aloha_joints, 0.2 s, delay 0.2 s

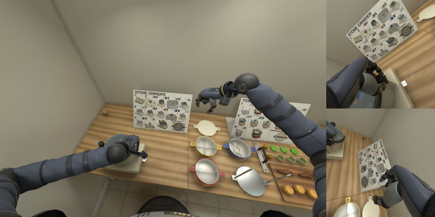R joints 47 51 -42 109 70 -71 -2, 530 -200 377, 0 0 -100, 70 71 0, 27, tips 14 18 124, 15 75 126, 6 44 74, -10 40 66, -22 39 60. L joints 30 49 -75 122 6 -68 72, 407 149 177, 1 0 -100, -99 14 -1, 9, tips 12 -31 124, 18 -65 125, 7 -45 69, -10 -42 62, -22 -40 56. Torso joints 921. Base. Head 0 49. Camera 128 -1 830, 66 0 -75, 0 -100 0
[0.523, 0.859, -1.301, 2.129, 0.104, -1.184, 1.252, 0.09, 0.012, -0.031, 0.124, 0.018, -0.065, 0.125, 0.007, -0.045, 0.069, -0.010, -0.042, 0.062, -0.022, -0.040, 0.056, 0.818, 0.893, -0.740, 1.898, 1.220, -1.241, -0.039, 0.28, 0.014, 0.018, 0.124, 0.015, 0.075, 0.126, 0.006, 0.044, 0.074, -0.010, 0.040, 0.066, -0.022, 0.039, 0.060, 0.921, 0.000, 0.000, 0.000, 0.001, 0.850]

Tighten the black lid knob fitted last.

[0.525, 0.859, -1.300, 2.125, 0.107, -1.181, 1.250, 0.00, 0.010, -0.049, 0.121, 0.024, -0.049, 0.121, 0.007, -0.045, 0.069, -0.010, -0.042, 0.063, -0.022, -0.040, 0.056, 0.819, 0.890, -0.742, 1.894, 1.220, -1.242, -0.041, 0.28, 0.014, 0.017, 0.124, 0.015, 0.075, 0.126, 0.006, 0.044, 0.074, -0.010, 0.040, 0.065, -0.022, 0.040, 0.059, 0.921, 0.000, 0.000, 0.000, -0.001, 0.848]
